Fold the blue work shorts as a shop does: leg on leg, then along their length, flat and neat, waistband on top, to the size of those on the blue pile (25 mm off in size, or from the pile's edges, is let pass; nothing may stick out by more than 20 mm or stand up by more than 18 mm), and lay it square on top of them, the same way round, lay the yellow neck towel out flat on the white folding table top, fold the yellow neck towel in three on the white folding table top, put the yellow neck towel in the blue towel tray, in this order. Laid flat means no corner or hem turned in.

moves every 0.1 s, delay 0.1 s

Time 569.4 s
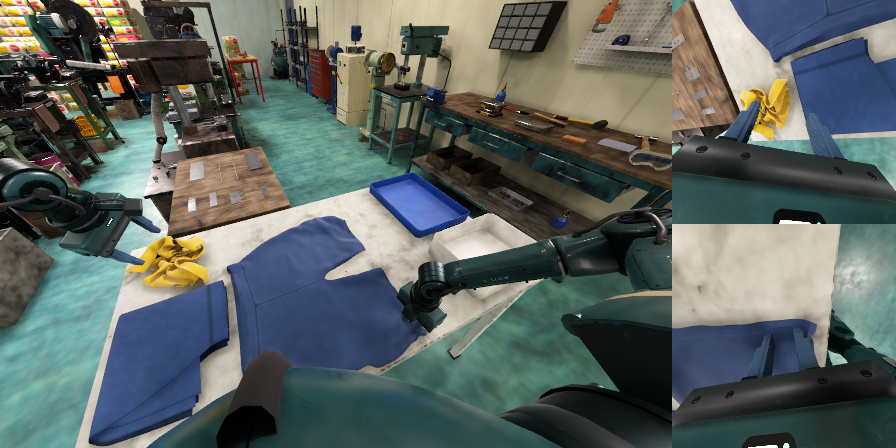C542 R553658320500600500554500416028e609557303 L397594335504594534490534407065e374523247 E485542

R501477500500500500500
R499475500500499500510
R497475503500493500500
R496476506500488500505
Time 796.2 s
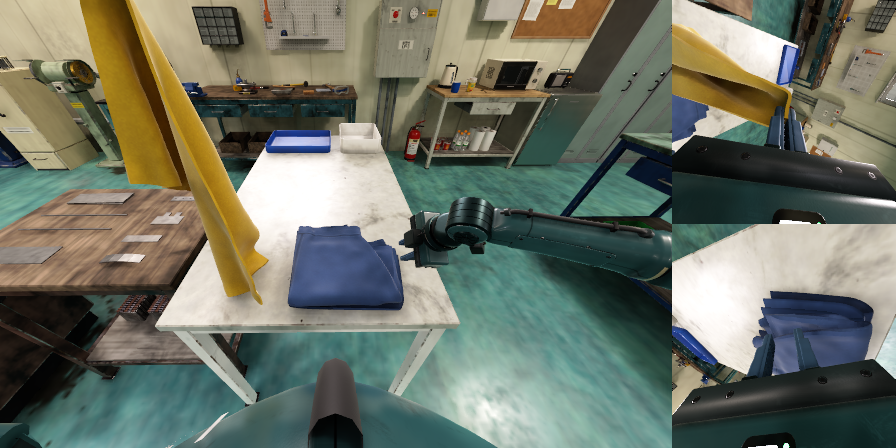C540 R543604348479585548500549413028e619550283 L431485350499553585500415553003e388512280 E500540

hold
hold
hold
hold
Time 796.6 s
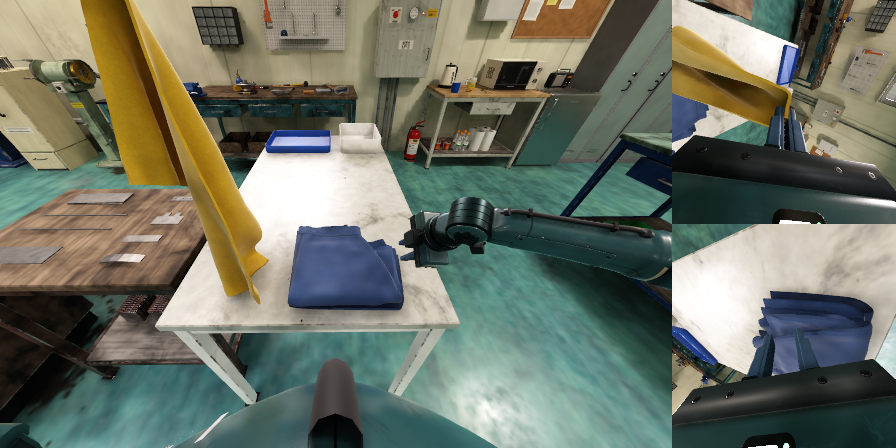C540 R543604348479585548500549413028e619550283 L431485350499553585500415553003e388512280 E500540

hold
hold
hold
hold
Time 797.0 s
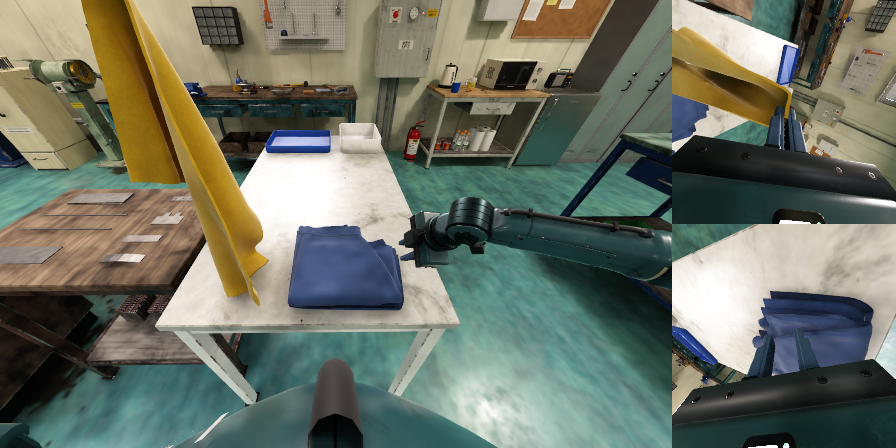C540 R543604348479585548500549413028e619550283 L431485350499553585500415553003e388512280 E500540

hold
hold
hold
hold
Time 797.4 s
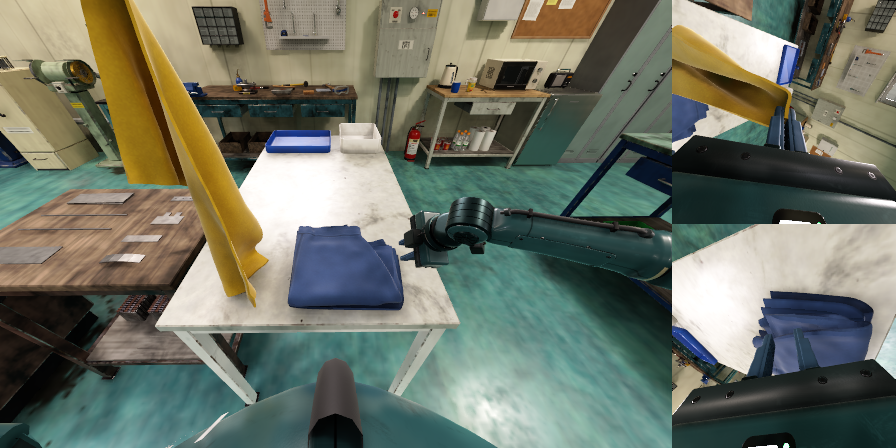C540 R543604348479585548500549413028e619550283 L431485350499553585500415553003e388512280 E500540

hold
hold
hold
hold
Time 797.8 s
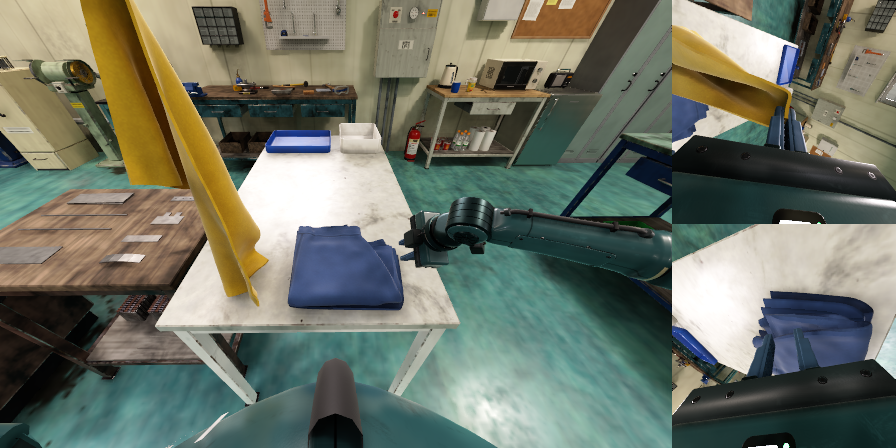C540 R543604348479585548500549413028e619550283 L431485350499553585500415553003e388512280 E500540

R500496500e500496500 L500496499e499495498
R500490500e500490500 L500490499e499489498
R500482500e500483500 L500482499e500482499
R500476500e500479500 L500476500e502478501
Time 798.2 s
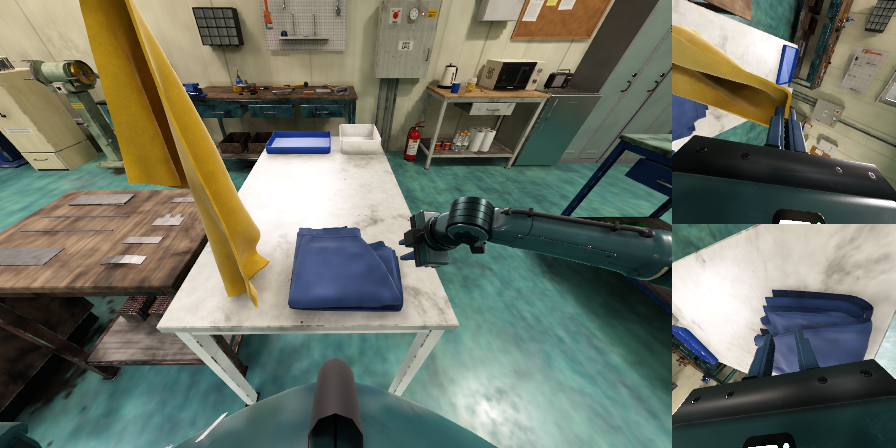C540 R543604348479585548500549413028e619550283 L431484350499553585500415553003e388511279 E500540

R500474500e500477500 L500474500e502476501
R500475500e500477500 L500475500e501476501
R500477500e500477500 L500476500e500477500
R500477500e500477500 L500477500e501477500
